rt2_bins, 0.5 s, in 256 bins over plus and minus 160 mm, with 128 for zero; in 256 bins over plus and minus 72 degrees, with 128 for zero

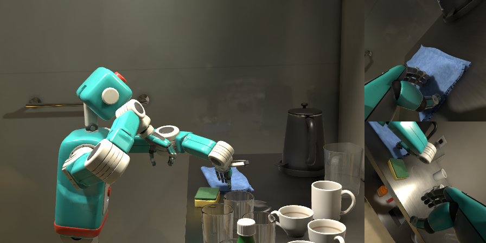R 269 -122 170, -1 0 -100, 98 18 -1, 31, tips 10 10 82, 13 51 83, 3 51 83, -8 52 80, -18 53 72. L 464 99 31, 15 16 -97, 4 -99 -16, 31, tips 10 -11 82, 14 -51 83, 3 -51 83, -8 -51 81, -18 -53 72. Camera 377 -1461 564, -4 98 -21, 100 3 -3

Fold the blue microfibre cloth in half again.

0 128 128 128 128 128 128 129 128 128 128 128 128 128 128 128 128 128 128 128 128 128 128 131 125 113 128 124 127 132 128 128 128 128 128 128 128 128 128 128 128 128 128 128 128
